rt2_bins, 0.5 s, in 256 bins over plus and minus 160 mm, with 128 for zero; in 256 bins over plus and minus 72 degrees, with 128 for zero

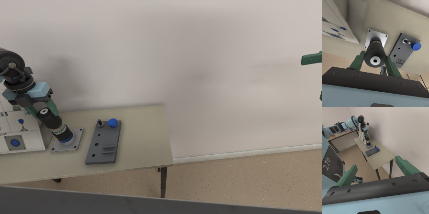R 365 -284 434, 24 88 -41, 97 -24 4, 110. L 433 455 187, -1 -1 -100, 24 -97 1, 57. Base. Head 4 46. Camera 95 6 601, 69 5 -72, 7 -100 0

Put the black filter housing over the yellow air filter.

0 128 128 128 128 128 128 0 127 127 124 128 128 128 145 128 128 128 128 128
